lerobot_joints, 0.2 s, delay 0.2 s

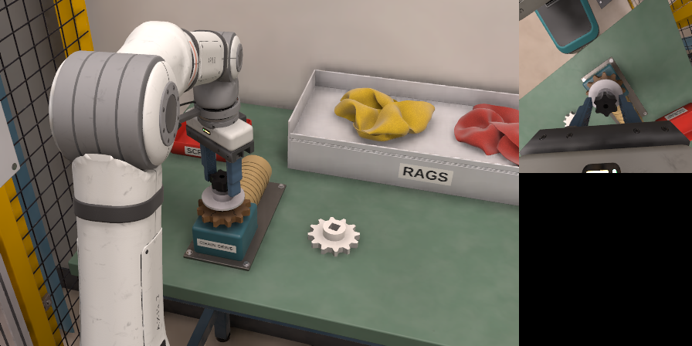R joints -16 12 102 0 66 37, 513 133 992, 0 0 -100, 35 94 0, 49. Torso joints 379. Camera -199 -291 1612, 72 36 -59, 44 -90 -2
{"j1.pos": -16.4, "j2.pos": 11.9, "j3.pos": 102.4, "j4.pos": 0.0, "j5.pos": 65.7, "j6.pos": 37.1, "grip.pos": 44, "t1.pos": 378.8}

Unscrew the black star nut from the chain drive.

{"j1.pos": -16.3, "j2.pos": 11.8, "j3.pos": 102.6, "j4.pos": 0.3, "j5.pos": 65.3, "j6.pos": 92.4, "grip.pos": 44, "t1.pos": 378.8}
